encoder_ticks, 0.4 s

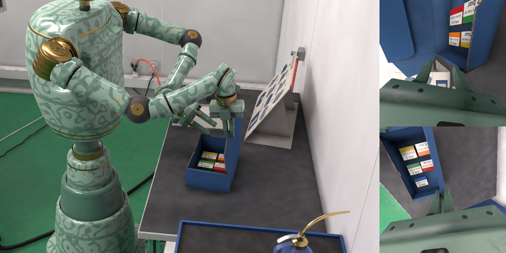R joints 65 0 -33 60 78 -134 -14, 603 -97 1055, 15 1 -99, 99 6 15, 7. L joints 80 18 -120 109 40 -106 49, 494 70 964, 87 4 -49, -49 23 -84, 50. Torso joints 413. Base. Camera 864 -1487 1912, -24 83 -51, 96 29 3
2793,2051,1671,2735,2934,519,1889,7,2961,2252,680,3290,2503,838,2602,50,413,0,0,2048

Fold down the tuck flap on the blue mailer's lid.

2775,2066,1680,2822,3017,409,1992,61,2960,2251,676,3284,2504,849,2599,51,414,0,0,2048
